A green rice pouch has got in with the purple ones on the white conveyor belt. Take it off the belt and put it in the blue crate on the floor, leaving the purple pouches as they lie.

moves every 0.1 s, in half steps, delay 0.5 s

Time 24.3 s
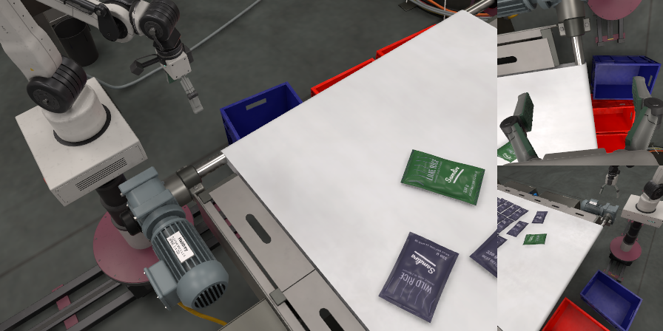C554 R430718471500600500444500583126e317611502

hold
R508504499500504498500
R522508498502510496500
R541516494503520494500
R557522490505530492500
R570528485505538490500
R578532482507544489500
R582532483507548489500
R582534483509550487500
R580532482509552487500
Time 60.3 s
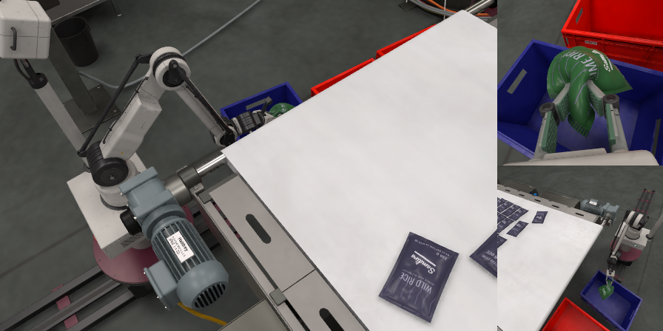C554 R485883595548560564580500440012e406747532

R508628515470504517500
R509644511466504518500
R507650509462504520500
R503654506460504520500
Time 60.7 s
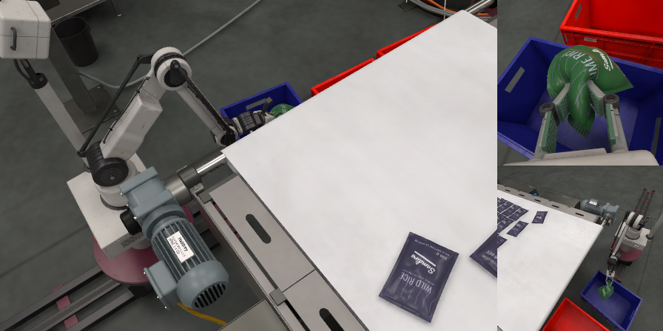C554 R486886596547562562580499440012e406748533

R500654504459506522500
R496656502459506522500
R494658497459506522500
R494658497462504520500
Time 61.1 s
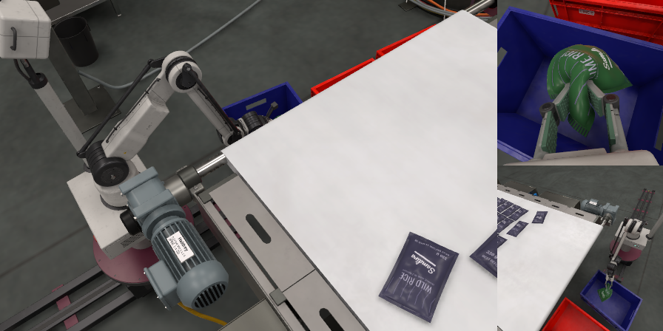C554 R487908598541577549579497439012e414762542

R498652496468504517500
R502640496477502512500
R500620498
R498600500
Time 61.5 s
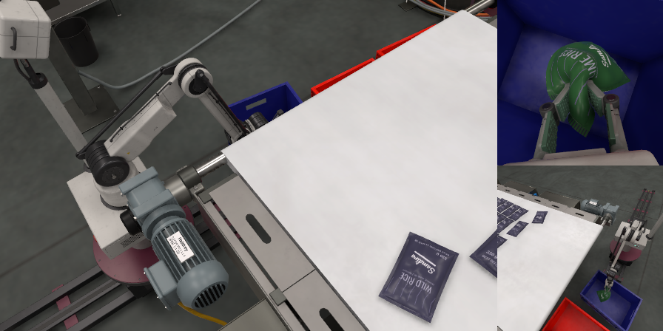C554 R487930599534588533578493438012e418774549

R496576500
R498558500500500500540
R500534498500500500540
R500518498500500500540
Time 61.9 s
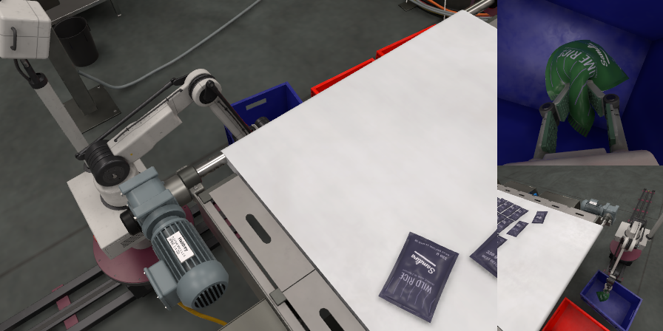C554 R487953598526595518578490438012e422794556

R500504498500500500540
R500502500500500500540
R500500500500500500540
R500500500500500500540
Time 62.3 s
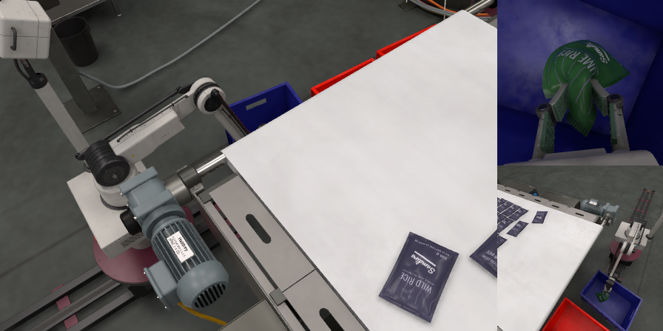C554 R487966598525595516578490438037e424808558

R500500500500500500540
hold
hold
hold
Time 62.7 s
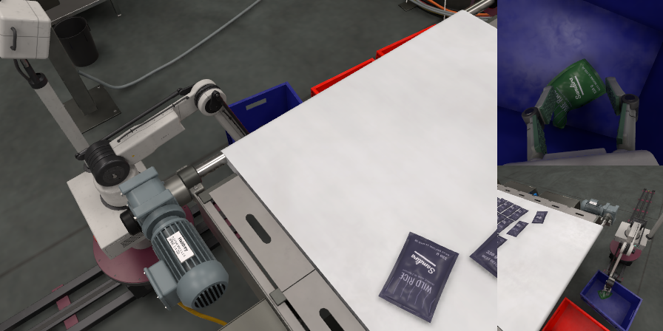C554 R487967598525595516578490438079e424809558

hold
R500480500
R502458500
R504430500
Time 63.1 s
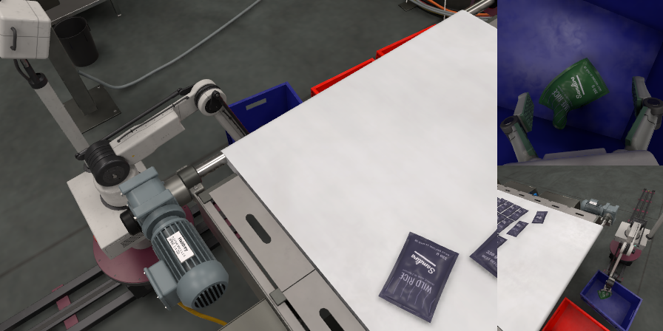C554 R487967598525595516578490438126e424809558

R504410502
R504390502506500497500
R502376502515498492500
R502368500526498487500
R500366500534496482500
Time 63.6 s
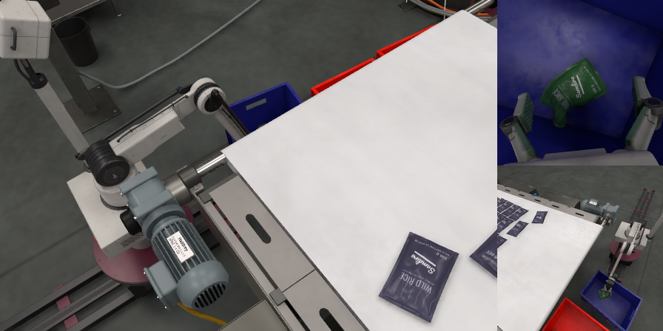C554 R487963598525595516578490438126e424807558

R500364502539496478500
R498360504543496476500
R498358504543496474500
R500362504543496474500
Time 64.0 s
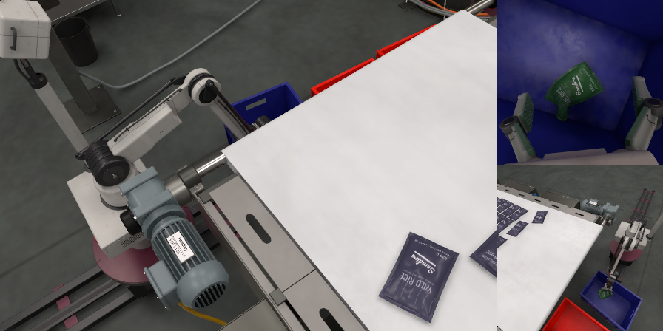C554 R488944599528594521578491438126e421788554

R500376504541496478500
R502396504534496480500
R502418504528496485500
R500440502521498488500
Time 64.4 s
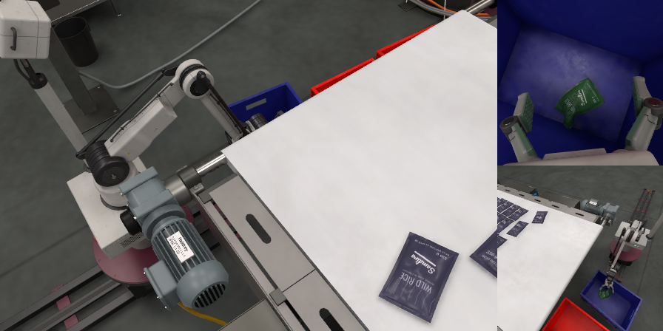C554 R487926599536585538579494438126e419776549

R500462500
hold
hold
hold
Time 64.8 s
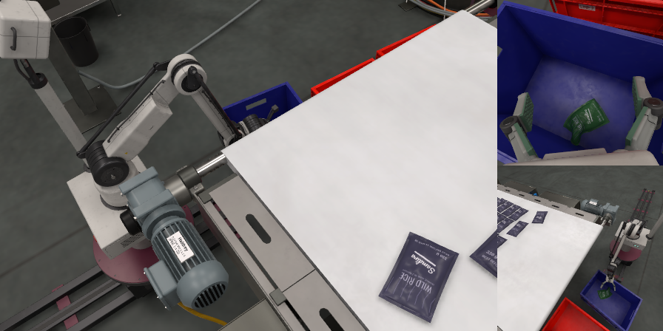C554 R487906600544570556580498439126e414762542

hold
hold
hold
hold
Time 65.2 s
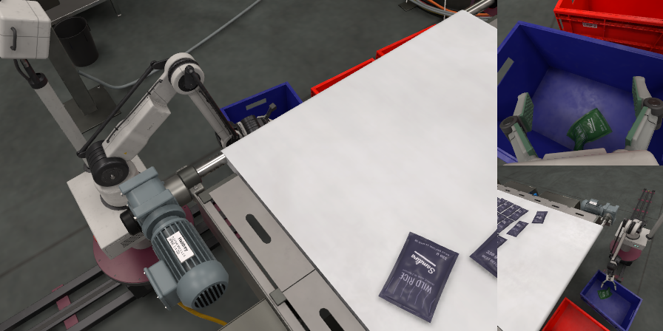C554 R487901600546566560580499440126e414760540

hold
hold
hold
hold
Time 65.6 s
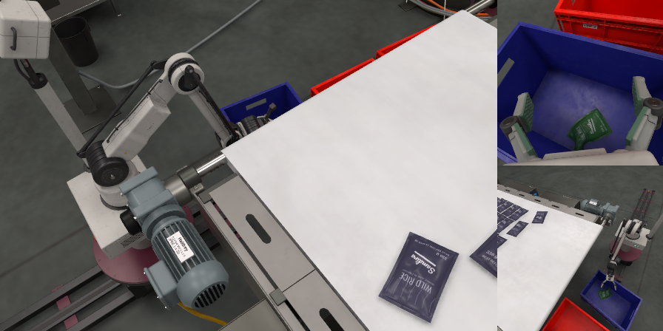C554 R487901600546565560580499440126e414760540

hold
hold
hold
hold
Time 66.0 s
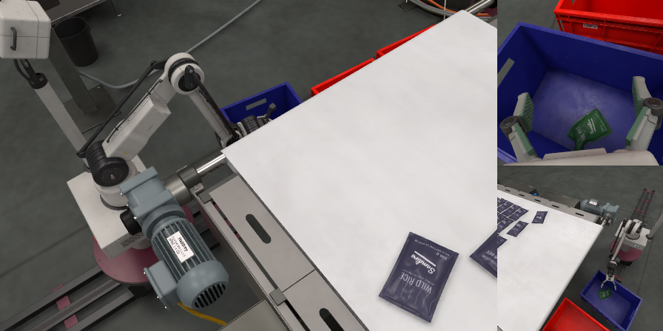C554 R487901600546565560580499440126e414760540

done
